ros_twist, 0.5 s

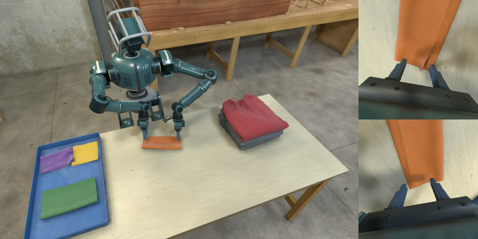R 336 -30 837, 32 -10 -94, 90 -28 34, 60. L 418 175 837, 32 -9 -94, -90 28 -33, 60. Base. Camera 1325 -137 1938, -67 24 -70, 33 94 0

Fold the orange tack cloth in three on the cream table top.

right_twist: {linear: {x: -0.002, y: 0.000, z: 0.001}, angular: {x: 0.01, y: 0.04, z: 0.00}}
right_gripper: {position: 0.060}
left_twist: {linear: {x: -0.002, y: 0.001, z: 0.002}, angular: {x: 0.00, y: 0.04, z: 0.00}}
left_gripper: {position: 0.060}
cmd_vel: {linear: {x: 0.000, y: 0.000}, angular: {z: 0.000}}
